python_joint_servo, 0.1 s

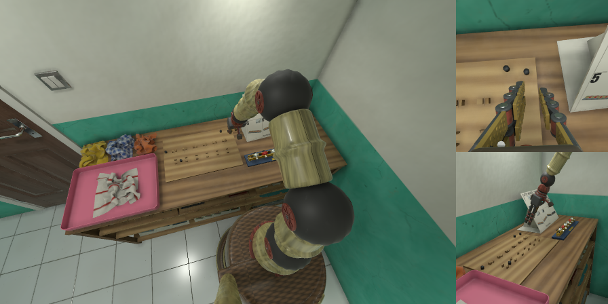R joints 2 10 50 86 -1 8 1, 674 -19 114, 43 -2 -90, -3 -100 0, 23. Torso joints 257. Base. Camera 44 175 933, 50 -13 -85, -25 -97 0
arm.servo_j([0.030, 0.177, 0.865, 1.503, -0.010, 0.146, 0.013])
arm.gripper.move(0.023)
torso.move(0.257)
base.move(0.000, 0.000, 0.000)

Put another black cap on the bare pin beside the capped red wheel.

arm.servo_j([0.027, 0.170, 0.927, 1.511, -0.017, -0.068, 0.016])
